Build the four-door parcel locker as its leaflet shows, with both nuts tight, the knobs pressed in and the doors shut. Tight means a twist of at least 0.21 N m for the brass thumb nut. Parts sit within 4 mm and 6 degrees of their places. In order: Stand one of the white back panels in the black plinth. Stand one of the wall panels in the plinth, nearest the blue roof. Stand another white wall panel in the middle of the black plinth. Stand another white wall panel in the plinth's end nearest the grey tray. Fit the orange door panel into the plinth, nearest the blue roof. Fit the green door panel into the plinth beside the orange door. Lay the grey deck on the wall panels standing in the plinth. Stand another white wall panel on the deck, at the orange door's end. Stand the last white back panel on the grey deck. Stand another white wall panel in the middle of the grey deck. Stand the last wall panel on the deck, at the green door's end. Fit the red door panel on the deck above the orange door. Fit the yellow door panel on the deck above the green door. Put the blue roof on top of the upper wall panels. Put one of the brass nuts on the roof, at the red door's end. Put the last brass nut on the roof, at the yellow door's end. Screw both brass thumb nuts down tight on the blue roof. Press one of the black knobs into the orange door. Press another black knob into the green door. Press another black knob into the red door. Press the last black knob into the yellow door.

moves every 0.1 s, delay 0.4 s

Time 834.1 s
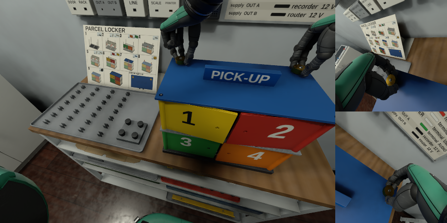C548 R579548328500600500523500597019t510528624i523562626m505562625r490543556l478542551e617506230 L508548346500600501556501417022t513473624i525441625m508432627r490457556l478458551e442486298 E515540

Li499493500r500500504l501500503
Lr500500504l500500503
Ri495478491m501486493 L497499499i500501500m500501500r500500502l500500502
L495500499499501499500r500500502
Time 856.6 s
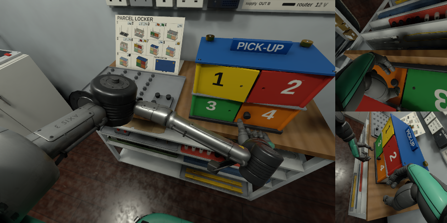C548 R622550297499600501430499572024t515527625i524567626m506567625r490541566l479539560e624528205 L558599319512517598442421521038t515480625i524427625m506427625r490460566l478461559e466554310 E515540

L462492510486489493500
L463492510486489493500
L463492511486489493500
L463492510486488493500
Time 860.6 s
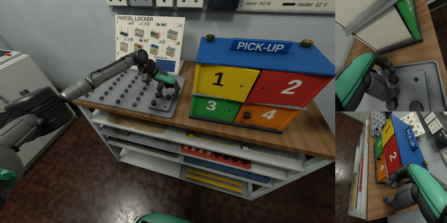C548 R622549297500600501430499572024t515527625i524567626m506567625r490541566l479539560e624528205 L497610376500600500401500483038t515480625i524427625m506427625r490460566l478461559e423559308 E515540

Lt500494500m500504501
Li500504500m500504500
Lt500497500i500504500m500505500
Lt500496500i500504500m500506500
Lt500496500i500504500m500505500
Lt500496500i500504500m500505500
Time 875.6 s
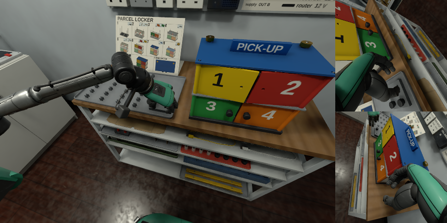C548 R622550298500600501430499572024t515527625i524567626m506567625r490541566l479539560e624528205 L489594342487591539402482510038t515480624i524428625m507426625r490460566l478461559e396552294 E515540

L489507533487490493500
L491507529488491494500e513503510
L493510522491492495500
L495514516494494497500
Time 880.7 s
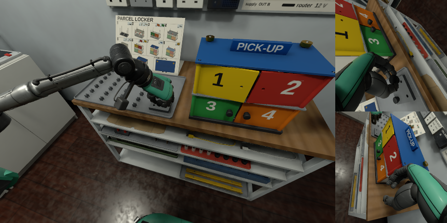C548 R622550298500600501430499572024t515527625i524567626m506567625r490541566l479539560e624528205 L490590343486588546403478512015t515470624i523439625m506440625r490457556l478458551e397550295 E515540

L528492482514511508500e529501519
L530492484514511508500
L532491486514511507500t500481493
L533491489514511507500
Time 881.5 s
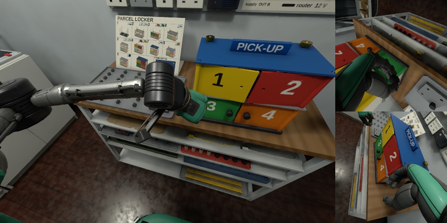C548 R622550298500600501430499572024t515527625i524567626m506567625r490541566l479539560e624528205 L511581327490560580417451526015t515470624i523440625m506440625r490457556l478458551e416552307 E515540

L534493491514511507500
L534493491514511507500
L533492491514511507500
L533492491514511507500e535486501
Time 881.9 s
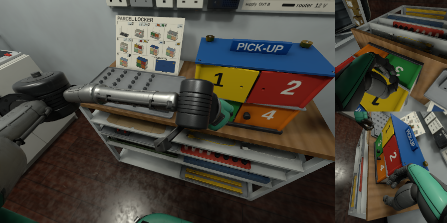C548 R622550298500600501430499572024t515527625i524567626m506567625r490541566l479539560e624528205 L525577323498542591427438527015t514470624i523440625m506440625r490457556l478458551e432551313 E515540

L533492493514511507500t500482495m500511495
L532492495514511507500
L532493498512510507500
L531495501510508505500
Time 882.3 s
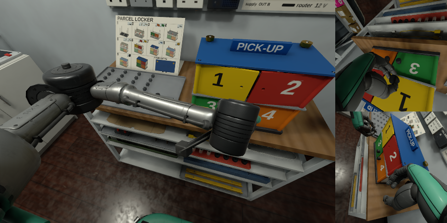C548 R622550298500600501430499572024t515527625i524567626m506567625r490541566l479539560e624528205 L539574320509523597438425523015t514470624i523440625m506440625r490457556l478458551e448548315 E515540

L529497506507506503500
L528498509t502481494i499507498
L523499511
L517500510
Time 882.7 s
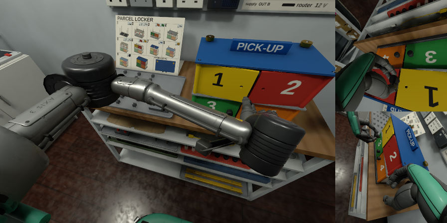C548 R622550297500600501430499572024t515527625i524567626m506567625r490541566l479539560e624528205 L553570318521505598449416516015t514470624i523440625m506440625r490457556l478458551e460542314 E515540

L509500507
L504500503
hold
hold
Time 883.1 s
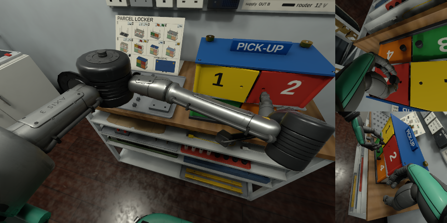C548 R622550298500600501430499572024t515527625i524567626m506567625r490541566l479539560e624528205 L565569321526500597452413513015t514470624i524440625m506440625r490457556l478458551e468541312 E515540

hold
L499500500500499500500
L498500501500496500500
L498500501500495500500
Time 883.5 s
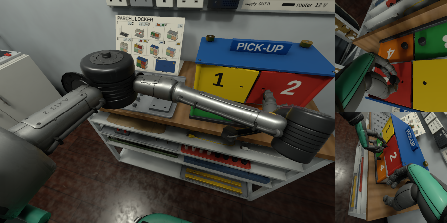C548 R622550298500600501430499572024t515527625i524567626m506567625r490541566l479539560e624528205 L568569323526500596452414513015t514470624i524440625m506440625r490457556l478458551e470541311 E515540

L499500502500496500500
L500499502500497500500
L500499503
L500499503t502481494m499512494
L500500504
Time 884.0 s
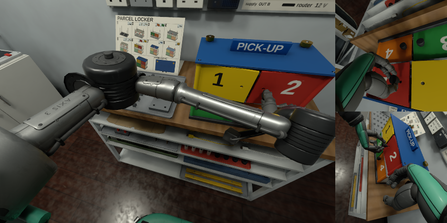C548 R622550297500600501430499572024t515527625i524567626m506567625r490541566l479539560e624528205 L567569323522500598451414511015t514470624i524440625m506440625r490457556l478458551e471541311 E515540

L500500504
L500500504
L500499503
L501499503
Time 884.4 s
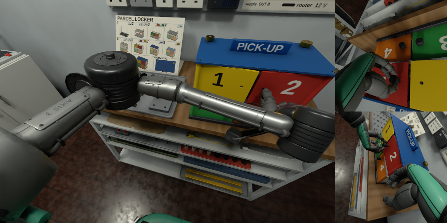C548 R622550297500600501430499572024t515527625i524567626m506567625r490541566l479539560e624528205 L567569324520500598451414510015t514470624i524440625m506440625r490457556l478458551e472541311 E515540

L501499503
L500500503
L500500503
L500500504
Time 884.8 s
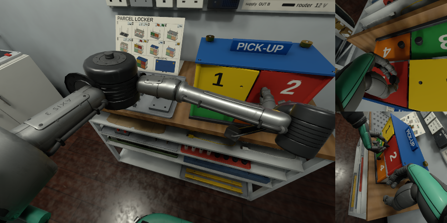C548 R622550297500600501430499572024t515527625i524567626m506567625r490541566l479539560e624528205 L567569326520500598451414510015t514470624i524440625m506440625r490457556l478458551e471541311 E515540

L501499504
L501500504
L501500503
L500500503
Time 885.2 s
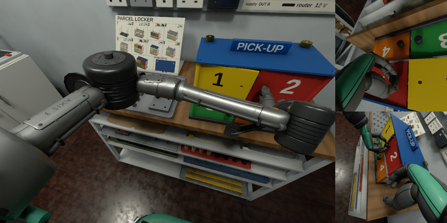C548 R622550297500600501430499572024t515527625i524567626m506567625r490541566l479539560e624528205 L567569327520500598451414510015t514470624i524440625m506440625r490457556l478458551e471541311 E515540

L500500503
L501499504
L501499504
L501499503
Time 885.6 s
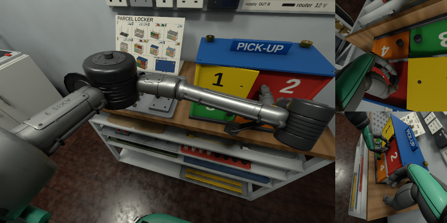C548 R622550297500600501430499572024t515527625i524567626m506567625r490541566l479539560e624528205 L568569329520500598451414510015t514470624i524440625m506440625r490457556l478458551e471541311 E515540

L500500503
L500500503
L500500504
L500500504
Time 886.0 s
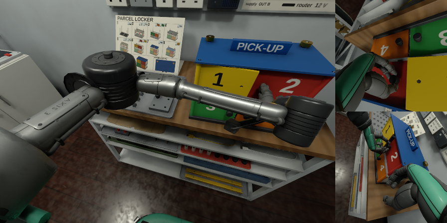C548 R622550297500600501430499572024t515527625i524567626m506567625r490541566l479539560e624528205 L568569330520500598451414510015t514470624i524440625m506440625r490457556l478458551e471541311 E515540

L500500504
Lt503480494
hold
hold
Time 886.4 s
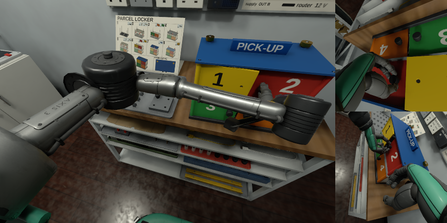C548 R622550298500600501430499572024t515527625i524567626m506567625r490541566l479539560e624528205 L568569331520500598451414510015t514470624i524440625m506441625r490457556l478458551e471541311 E515540

L500500501
hold
hold
hold
L500500501t501488497i499504499m500507497
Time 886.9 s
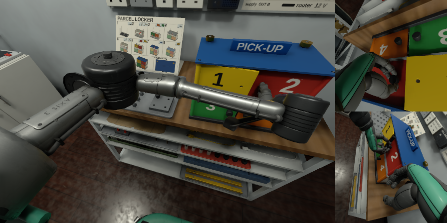C548 R622550298500600501430499572024t515527625i524567626m506567625r490541566l479539560e624528205 L568569332520500598451413510015t515470624i524440625m506441625r490457556l478458551e471541311 E515540

Lt500498500i500501500m500501500
Lt500501500i500499500m500499500
Lt500501500i500498500m500498500
Lt500501500i500497500m500498500
Lt500502500i500497500m500497500
Lt500507499i500492500m500491500r500502502l500501502
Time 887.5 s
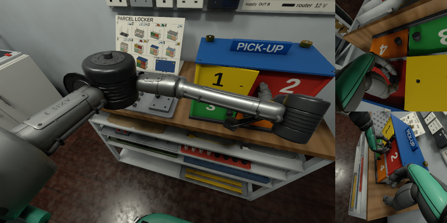C548 R622550298500600501430499572024t515527625i524567626m506567625r490541566l479539560e624528205 L568570332520500598451413510016t514471625i524440625m506441625r490457556l478458551e471541311 E515540

Lt501508499i500490500m500489500r500503504l501502503
Lt501505499r500502507l501502505
Lt500501500l500501504
Lr500500503
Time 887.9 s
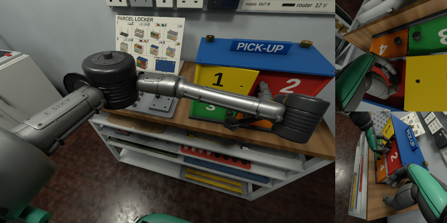C548 R622550297500600501430499572024t515527625i524567626m506567625r490541566l479539560e624528205 L568570332520500598451414510022t514474625i524437625m506437625r490457556l478458551e471541311 E515540

Lr500500502l500500502
Lr500500502
Lr500500502l501500502
Lr500500502
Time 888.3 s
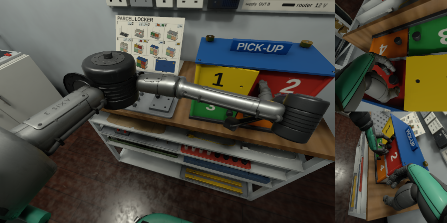C548 R622550297500600501430499572024t515527625i524567626m506567625r490541566l479539560e624528205 L568570332520500598451414510037t515480624i524427625m506427625r490459563l478460557e471541311 E515540

hold
L499499498l500500501
L498499495
L497499492
L496499490499499500500
L493499487497498499500
L489498483495496497500
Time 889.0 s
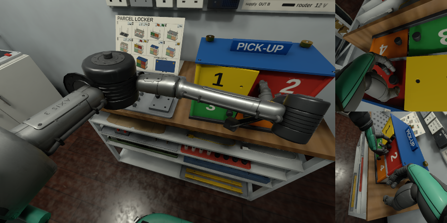C548 R622550297500600501430499572024t515527625i524567626m506567625r490541566l479539560e624528205 L568569331520500598451414510037t515479624i524427625m506427625r490459566l479461559e471541311 E515540

L484498481492494495500
L479497479490492494500
L474498480488490493500
L469500486487489493500
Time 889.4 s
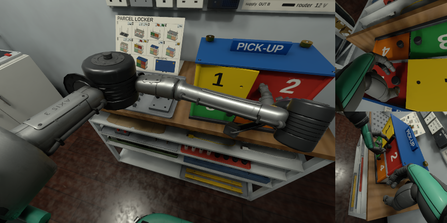C548 R622550297499600501430499572024t515527625i524567626m506567625r490541566l479539560e624528205 L566569327518503598450414512037t515479624i524427625m506427625r490459566l479461560e470542311 E515540

L465503494486489492500
L460506502486489492500
L458507508486489492500
L458507511486489492500
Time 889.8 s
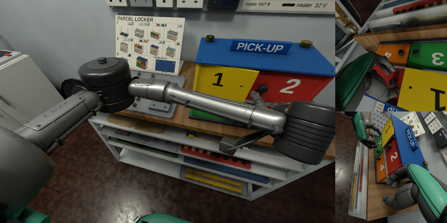C548 R622550298499600501430499572024t515527625i524567626m506567625r490541566l479539560e624528205 L556569319508516598441421518037t515479624i524427625m506427625r490459566l479461560e467545312 E515540

L458508511486489492500
L458509511486489493500
L458509512486489493500
L458508513486489493500e452506490
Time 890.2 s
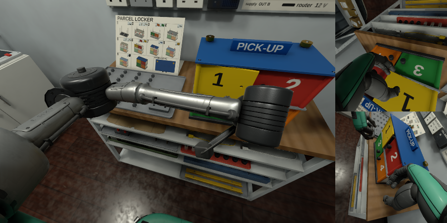C548 R622550297499600501430499572024t515527625i524567626m506567625r490541566l479539560e624528205 L540572319497535594430433523037t515479624i524427625m506427625r490459566l479461560e454550313 E515540

L458508513486488492500e451503487
L459508513486489492500
L461508514486489492500
L464509517486489493500
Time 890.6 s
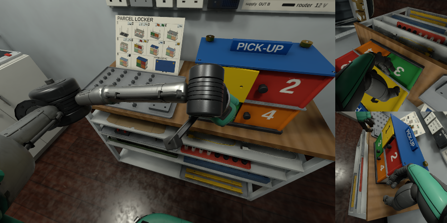C548 R622550297499600501430499572024t515527625i524567626m506567625r490541566l479539560e624528205 L523576324489554583419446524037t515479624i524427625m506427625r490459566l479461560e435556312 E515540

L468510520486489493500
L471511524486490492500
L474511529486489492500
L478511534486489492500
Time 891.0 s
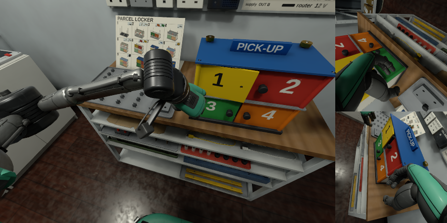C548 R622550298499600501430499572024t515527625i524567626m506567625r490541566l479539560e624528205 L506580329484571569411460520037t515479624i524427625m506427625r490459566l479461560e416557306 E515540

L482511538486489492500
L486511541486490492500
L488511543486490492500
L489511543486490492500
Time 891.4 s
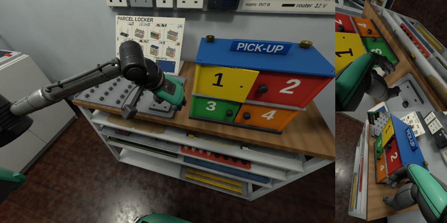C548 R622550298499600501430499572024t515527625i524567626m506567625r490541566l479539560e624528205 L495585339483585550404473513037t515479624i524427625m506427625r490459566l479461560e403556299 E515540

L489511543486489492500
L489511543487489493500
L490512541488490493500
L491511537489491493500
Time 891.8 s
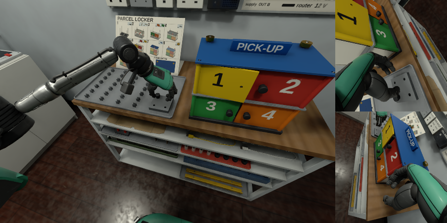C548 R622550298500600501430499572024t515527625i524567626m506567625r490541566l479539560e624528205 L489591355488595529401486503037t515479624i524427625m506427625r490459566l479461560e403558298 E515540

L492512530490492494500
L494515522493494496500
L496517515497497498500
L498517508
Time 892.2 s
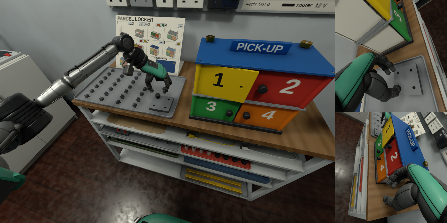C548 R622550298500600501430499572024t515527625i524567626m506567625r490541566l479539560e624528205 L486596371495599509401496490037t515479624i524427625m506427625r490459566l479461560e411560302 E515540

L499513503
hold
L500501500
hold
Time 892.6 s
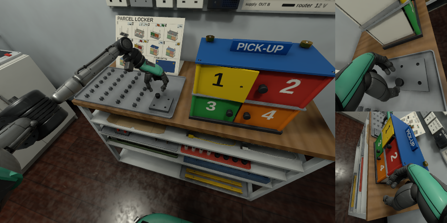C548 R622550298500600501430499572024t515527625i524567626m506567625r490541566l479539560e624528205 L484602379500600500401500484037t515479624i524427625m506427625r490459566l479461560e419561306 E515540

hold
L500506500500499500500
L500513500
L500516500
L500513500
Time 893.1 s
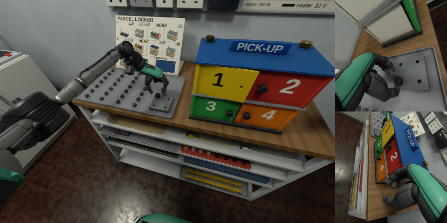C548 R622550298500600501430499572024t515527625i524567626m506567625r490541566l479539560e624528205 L484605380500600500401500484037t515479624i524427625m506427625r490459566l479461560e420562306 E515540

L500507500499500500500
hold
hold
hold
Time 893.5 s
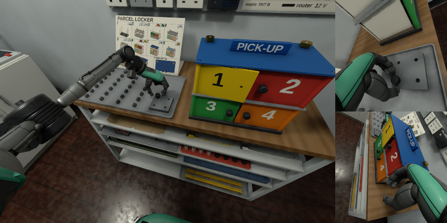C548 R622550298500600501430499572024t515527625i524567626m506567625r490541566l479539560e624528205 L484609380500600500402500483037t515479624i524427625m506427625r490459566l479461560e421563305 E515540

Lt500498500i500502500m500502500
Lt500495500i500504500m500504500
Li500504500
L500500499t500496500i500504500m500504500
Lt500496500i500504500m500504500
Li500504500m500504500
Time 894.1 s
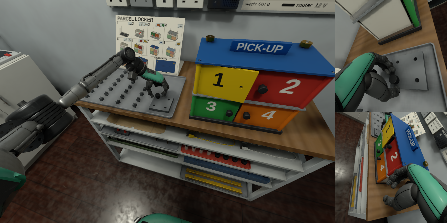C548 R622550298500600501430499572024t515527625i524567626m506567625r490541566l479539560e624528205 L484610380500600499402500483036t515479624i524427625m506427625r490459566l479461560e421564305 E515540

Lt500496500i500504500m500504500
Lt500496500i500504500m500504500
Lt500496500i500504500m500504500
Lt500501500i500505500m500504500
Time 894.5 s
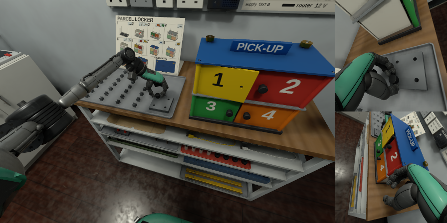C548 R622550298500600501430499572024t515527625i524567626m506567625r490541566l479539560e624528205 L484611380500600499402500483026t515474624i524433625m506433625r490459566l479461560e421564305 E515540

Lt500497499i499501500m500501500
Lt501488496i499504498m500503498r500500498l500500498
Lt502479494i498506498m500506497r500500497
Lt502480493i499508497m500508496l501500497
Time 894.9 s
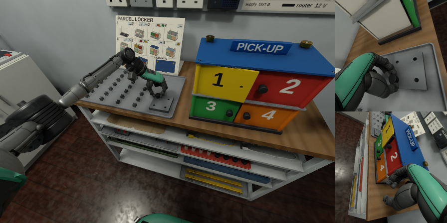C548 R622550298500600501430499572024t515527625i524567626m506567625r490541566l479539560e624528205 L484611380500600499402500483018t515470625i524437625m506437625r490459566l479461560e421564305 E515540

Lt502482494i498510497m500509496r500500497
Lr500500497l501499498
Ll501500498
Lr500500497l500500498
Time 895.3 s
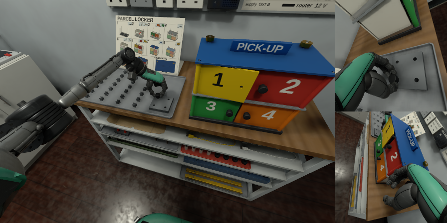C548 R622550298500600501430499572024t515527625i524567626m506567625r490541566l479539560e624528205 L484611380500600499402500483016t515468624i524438625m506437625r490459564l478461558e421564305 E515540

hold
L500499500r500499497l500500498
L500493500
L500485500501500500500r500499498l500499498e495492502
L500478500503502501500
